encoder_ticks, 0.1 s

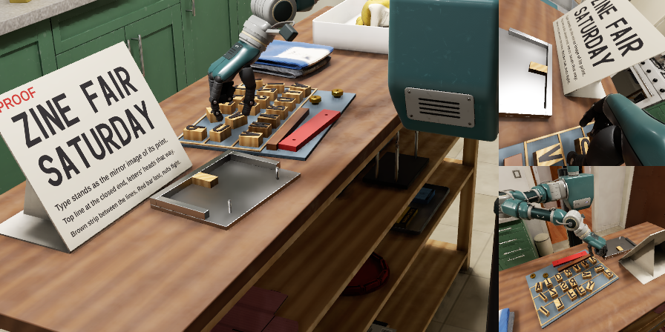R joints 98 56 -109 113 86 -40 5, 507 -94 77, 0 1 -100, 60 80 1, 26, tips 15 19 124, 15 75 125, 7 44 74, -10 40 66, -21 39 60. Torso joints 680. Base. Camera -291 1236 664, 45 -79 -41, -88 -48 -5
3165,2682,813,3336,3032,1592,2105,26,15,19,124,15,75,125,7,44,74,-10,40,66,-21,39,60,680,0,0,2048

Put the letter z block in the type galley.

3166,2749,814,3328,3006,1576,2146,27,15,17,124,15,75,125,7,44,74,-10,40,66,-21,39,60,680,0,0,2048
